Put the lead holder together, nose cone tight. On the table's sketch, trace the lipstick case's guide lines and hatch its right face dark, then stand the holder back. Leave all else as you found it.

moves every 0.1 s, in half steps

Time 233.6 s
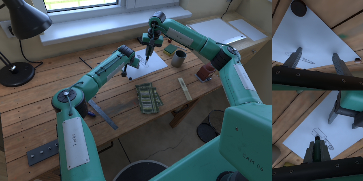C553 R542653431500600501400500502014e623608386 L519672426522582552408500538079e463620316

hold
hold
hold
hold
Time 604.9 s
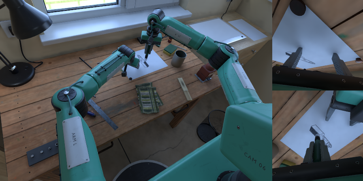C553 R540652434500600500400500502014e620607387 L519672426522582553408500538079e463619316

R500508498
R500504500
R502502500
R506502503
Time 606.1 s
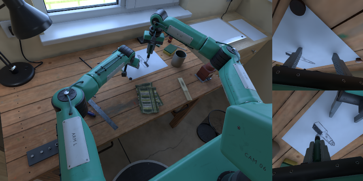C553 R544653437500600500400500502014e622607386 L519672426522582553408500538079e463619316

R496490497
R486488488
R477492480
R480498483
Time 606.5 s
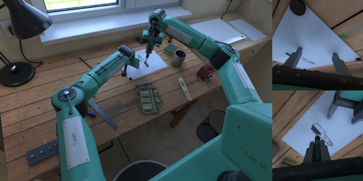C553 R541652435500600500400500502014e620607387 L519672426522582553408500538079e463619316

R489502490
hold
hold
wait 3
R500496502
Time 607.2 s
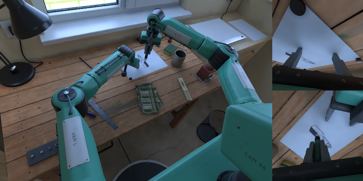C553 R540652434500600500400500502014e619607387 L519672426522582553408500538079e463619316

R501494506
R500494510
R500496512
R500498512
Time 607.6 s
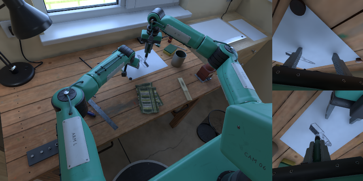C553 R540652436500600500400500502014e618606387 L519672426522582553408500538079e463619316

R502500510
R504500511
R504500511
R503500509
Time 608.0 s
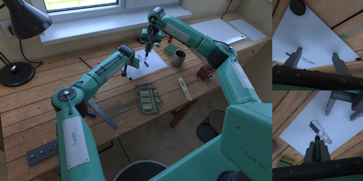C553 R541652439500600500400500502014e617606387 L519672426522582553408500538079e463619316

R501502504
hold
hold
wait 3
R500500498
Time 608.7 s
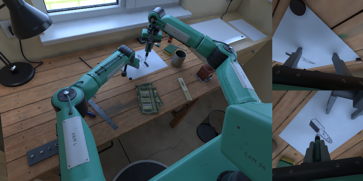C553 R541652440500600500400500502014e617606387 L519672426522582553408500538079e463619316

hold
R501502496
R501502496
R500502498
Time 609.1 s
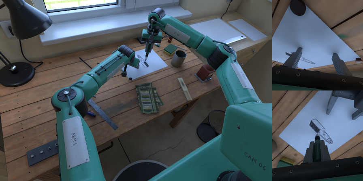C553 R541653440500600500400500502014e618607387 L519672426522582553408500538079e463619316

R500502498
hold
hold
R503502496
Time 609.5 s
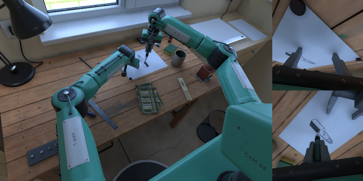C553 R542653440500600500400500502014e618607387 L519672426522582553408500538079e463619316

R503502494
hold
R501502496
R501500494
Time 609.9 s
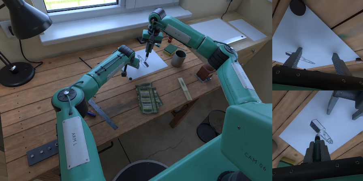C553 R542653439500600501400500502014e619607387 L519672426522582553408500538079e463619316

R503500492
hold
R501500494
R501500494
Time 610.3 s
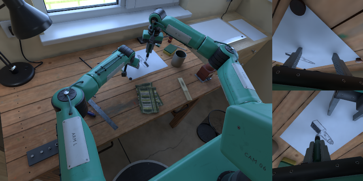C553 R542653438500600501400500502014e620607387 L519672426522582553408500538079e463619316

R503500494
R503500494
hold
R501500496
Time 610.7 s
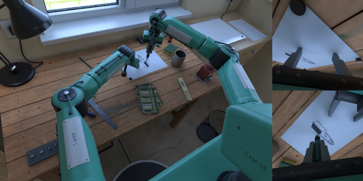C553 R543653437500600500400500502014e620607387 L519672426522582553408500538079e463619316

R503500494
hold
R501500494
R501502494
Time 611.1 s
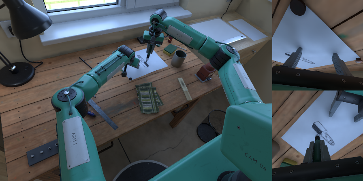C553 R543653437500600500400500502014e621607386 L519672426522582552408500538079e463619316

R501502494
hold
R501502494
hold
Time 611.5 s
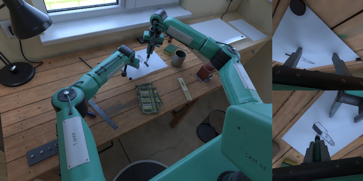C553 R544653436500600501400500502014e622607386 L519672426522582552408500538079e463619316

R501502494
R503502494
R503502494
R503502494
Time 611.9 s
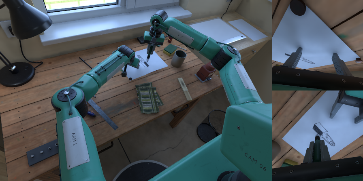C553 R544653435500600501400500502014e623607386 L519672426522582552408500538079e463619316

R501502494
hold
R501502496
hold
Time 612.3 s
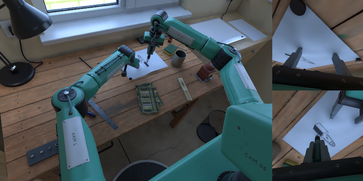C553 R544653435500600501400500502014e623607386 L519672426522582552408500539079e463619316

hold
hold
R503502496
R503502494
R503502492
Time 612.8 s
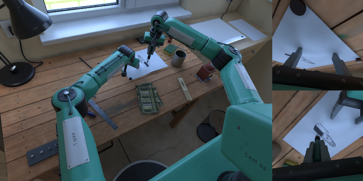C553 R545653435500600501400500502014e624608386 L519672426522582552408500539079e463619316

R503502492
R503502494
R505500495
R505502493
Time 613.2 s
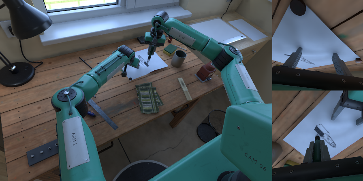C553 R545653434500600501400500502014e625608386 L519672426522582552408500539079e463619316

hold
R501502492
R501502492
R503502492
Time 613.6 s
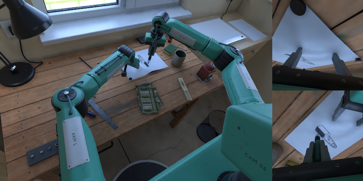C553 R546653433500600501400500502014e626608386 L519672426522582552408500539079e463619316

R503502492
R503502492
R503502494
R503502494
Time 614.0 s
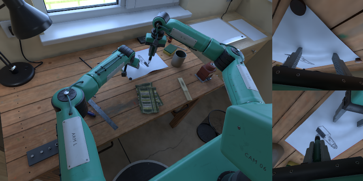C553 R546653432500600501400500502014e627608386 L519672426522582552408500539079e463619316

R503502492
R503502492
R503502492
R503502492
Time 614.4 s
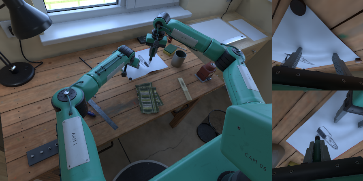C553 R547653431500600501400500502014e628608386 L519672426522582552408500539079e463619316

R503502492
hold
hold
R499500496
hold
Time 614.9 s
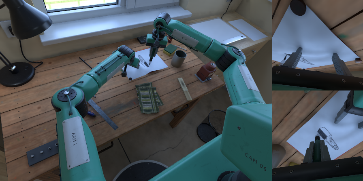C553 R547653430500600501400500502014e629608385 L519672426522582552408500539079e463619316

R498500498
R498500500
R498500500
R498500500
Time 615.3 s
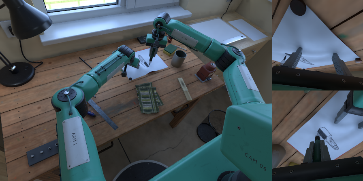C553 R547653430500600500400500502014e628608386 L519672426522582552408500539079e463619316

R498500500
R498500500
R498498500
R498496498
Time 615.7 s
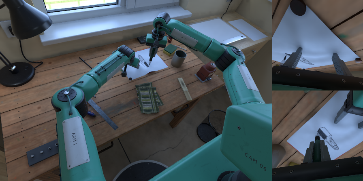C553 R547653430500600500400500502014e628608386 L519672426522582552408500539079e463619316

R498492498
R498490500
R498490500
R498492498
